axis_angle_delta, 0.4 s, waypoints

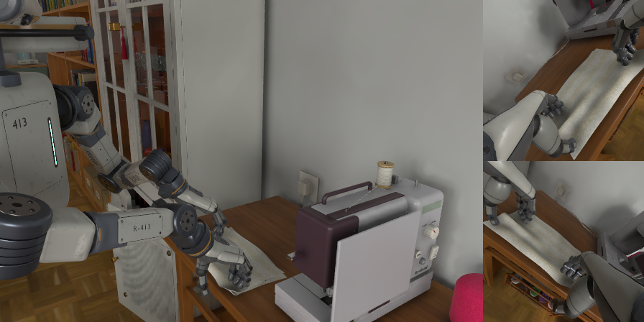R 463 26 16, -4 7 -100, 65 76 3, 52, tips 15 13 124, 21 80 126, 4 80 125, -13 81 122, -27 83 110. L 372 205 16, 1 1 -100, -91 -41 -1, 54, tips 15 -12 124, 21 -81 125, 4 -81 125, -13 -81 121, -28 -83 109. Camera 651 -641 512, -20 93 -32, 98 21 0

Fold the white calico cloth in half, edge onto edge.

right position: -0.1 -0.1 -0.3; rotation: -0.62 0.79 0.01 0.6; gripper: 5.2; thumb: 0.0 0.0 0.0; index: 0.0 0.1 0.0; middle: 0.0 0.0 0.0; ring: 0.0 0.0 0.0; little: 0.0 0.0 0.0
left position: 0.2 0.2 -0.4; rotation: 0.46 0.78 -0.42 0.1; gripper: 7.1; thumb: 0.1 0.9 0.0; index: 0.0 -0.7 0.0; middle: 0.0 -1.0 0.0; ring: 0.0 -0.7 0.0; little: 0.0 -0.7 0.0
